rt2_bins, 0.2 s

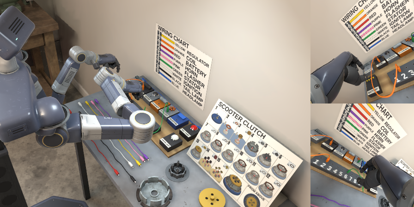R 519 -29 179, 18 -2 -98, 98 -4 18, 8, tips 15 31 124, 15 63 126, 6 44 74, -10 41 66, -21 39 59. L 553 218 179, 36 -2 -93, -93 -3 -35, 7, tips 15 -31 124, 15 -63 125, 7 -43 75, -10 -41 66, -21 -39 59. Base. Camera -101 -1022 1114, 46 62 -63, 82 -57 4

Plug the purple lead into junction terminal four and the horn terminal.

0 113 103 127 109 109 123 234 128 128 128 128 128 128 128 128 128 128 128 128 128 128 128 102 132 124 152 115 136 236 128 128 128 128 128 128 128 128 128 128 128 128 128 128 128 128 128 128
